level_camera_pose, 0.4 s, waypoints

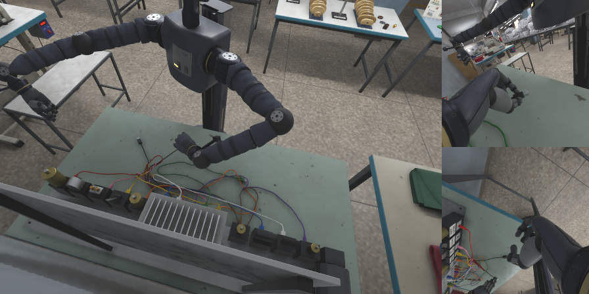R -679 709 620, 84 34 -41, -31 94 15, 10, tips 18 29 107, 18 65 108, 6 43 74, -10 41 66, -22 40 59. L -116 803 578, -9 87 49, 71 40 -58, 1, tips 15 -35 124, 16 -56 125, 6 -45 63, -10 -42 56, -22 -41 51. Base. Camera 862, 4 82 57, 100 -5 0
R330677405584534459469594515010t500500500i500500500m500500500r500500500l500500500 L471701395491587549571540442001t500500500i500500500m500500500r500500500l500500500 B500500500

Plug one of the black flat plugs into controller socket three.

R330677405584534459469594515011t500500499i500501500 L474701394493586550569540440000t504475490i505524488l501501501
